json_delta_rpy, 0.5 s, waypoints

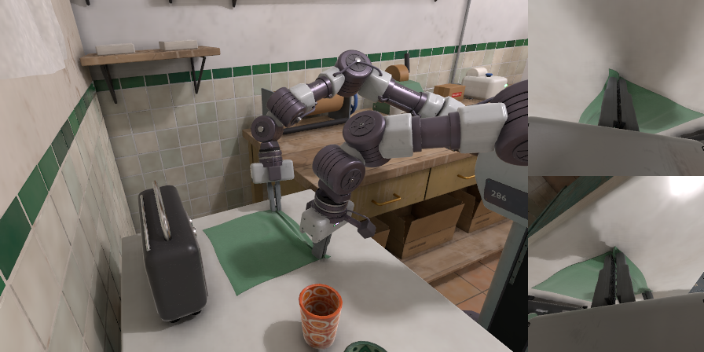R 604 -325 850, 8 34 -94, -98 22 0, 5. L 596 -125 847, 5 -17 -98, 96 29 0, 2. Camera 893 324 1303, -33 -84 -43, -92 39 -5

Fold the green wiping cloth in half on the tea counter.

{"right": {"position": {"x": 18.5, "y": 0.0, "z": 25.3}, "rotation": {"roll": -0.5, "pitch": -1.6, "yaw": -0.2}, "grip": 0.00}, "left": {"position": {"x": 18.9, "y": 0.7, "z": 26.6}, "rotation": {"roll": -0.3, "pitch": -1.3, "yaw": 1.4}, "grip": 0.00}}
